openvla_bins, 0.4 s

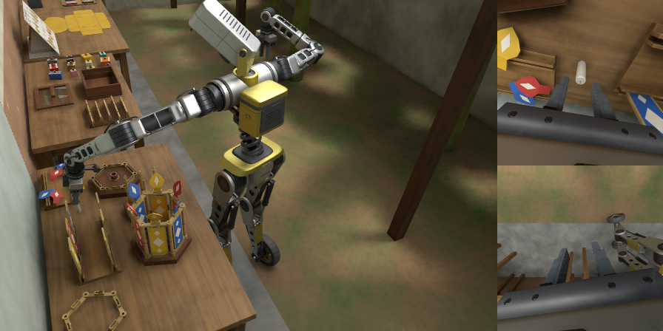R 82 -573 2032, -5 77 63, 63 52 -58, 39. L -713 135 1601, -24 80 55, 41 60 -69, 38. Base. Camera 1233, 5 -77 -63

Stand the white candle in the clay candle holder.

128 128 128 128 128 128 90 126 145 141 128 128 128 88 128 128 128
